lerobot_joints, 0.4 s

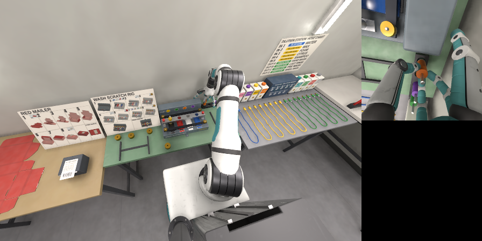R joints 22 56 67 6 58 19, 689 -227 85, 1 9 -100, 72 -69 -6, 21, tips 0 -17 146, 92 -30 144, 11 15 146, -11 15 146, -90 -29 145. Torso joints 721. Base. Head -14 54. Camera 14 167 837, 56 -14 -81, -25 -97 0
{"j1.pos": 21.8, "j2.pos": 56.5, "j3.pos": 67.4, "j4.pos": 5.9, "j5.pos": 57.7, "j6.pos": 18.8, "grip.pos": 13, "thumb_x.pos": 0.0, "thumb_y.pos": -17.5, "thumb_z.pos": 145.7, "index_x.pos": 92.0, "index_y.pos": -29.7, "index_z.pos": 144.1, "middle_x.pos": 11.0, "middle_y.pos": 15.4, "middle_z.pos": 146.1, "ring_x.pos": -10.9, "ring_y.pos": 15.2, "ring_z.pos": 145.9, "little_x.pos": -89.9, "little_y.pos": -29.3, "little_z.pos": 144.7, "t1.pos": 720.9, "forward.pos": 0.0, "left.pos": 0.0, "turn_left.pos": 0.0, "pan.pos": -14.3, "tilt.pos": 54.4}

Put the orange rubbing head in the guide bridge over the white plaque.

{"j1.pos": 21.8, "j2.pos": 56.1, "j3.pos": 67.5, "j4.pos": 5.9, "j5.pos": 58.1, "j6.pos": 18.9, "grip.pos": 4, "thumb_x.pos": 0.0, "thumb_y.pos": -4.4, "thumb_z.pos": 137.9, "index_x.pos": 89.5, "index_y.pos": -28.9, "index_z.pos": 144.8, "middle_x.pos": 3.5, "middle_y.pos": 5.0, "middle_z.pos": 139.6, "ring_x.pos": -3.3, "ring_y.pos": 4.7, "ring_z.pos": 139.5, "little_x.pos": -89.3, "little_y.pos": -29.4, "little_z.pos": 145.6, "t1.pos": 720.9, "forward.pos": -0.2, "left.pos": 0.0, "turn_left.pos": 0.0, "pan.pos": -14.3, "tilt.pos": 54.4}
